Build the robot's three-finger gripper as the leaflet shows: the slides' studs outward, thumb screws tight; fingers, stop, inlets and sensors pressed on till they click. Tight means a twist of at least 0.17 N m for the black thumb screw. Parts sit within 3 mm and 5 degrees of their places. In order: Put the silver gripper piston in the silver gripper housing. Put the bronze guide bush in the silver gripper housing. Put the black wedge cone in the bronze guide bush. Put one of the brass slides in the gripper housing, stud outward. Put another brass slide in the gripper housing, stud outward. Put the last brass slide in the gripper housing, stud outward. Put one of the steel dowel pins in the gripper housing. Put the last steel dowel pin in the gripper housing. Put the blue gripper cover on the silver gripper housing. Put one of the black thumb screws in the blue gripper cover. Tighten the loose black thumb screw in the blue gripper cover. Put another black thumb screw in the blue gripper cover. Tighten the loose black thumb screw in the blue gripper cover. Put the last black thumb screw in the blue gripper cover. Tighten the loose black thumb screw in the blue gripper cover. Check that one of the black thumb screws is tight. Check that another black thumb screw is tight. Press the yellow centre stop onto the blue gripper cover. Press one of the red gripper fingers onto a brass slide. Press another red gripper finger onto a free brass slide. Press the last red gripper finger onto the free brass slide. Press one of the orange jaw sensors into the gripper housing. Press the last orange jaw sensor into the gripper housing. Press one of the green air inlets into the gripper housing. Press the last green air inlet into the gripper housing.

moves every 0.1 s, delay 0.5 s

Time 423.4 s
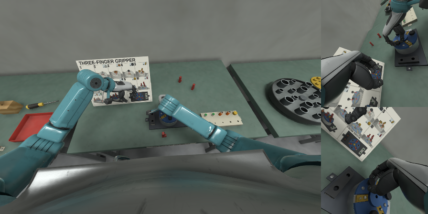C558 R505637338500600500485500599019t512529624i524562626m506564626e568603276 L459619344500600500428500431030t515476624i524430625m506431625e405592270

R500500501500468502500i500499500m500498499
R499500500500493502500t501511497i499493498m500494497
R500501498499522500500t500503500i500496500m500498500e499516483
R500501498500543500500t500504499i500498500m500498500
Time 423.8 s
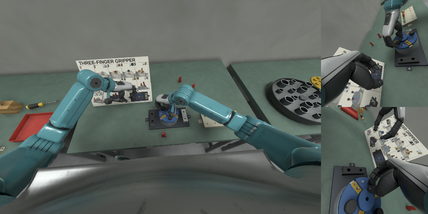C558 R505637338501600500417501556021t514529624i524564625m506564626e585593286 L459619344500600500428500431030t515476624i524430625m506431625e405592271

R499501499500554500500t502512496i499495498m499493497
R499500500501558500500t503520492i498490496m499488494
R499500500501559500500t503518494i498492497m499489495
R500499500501555501500t506517494
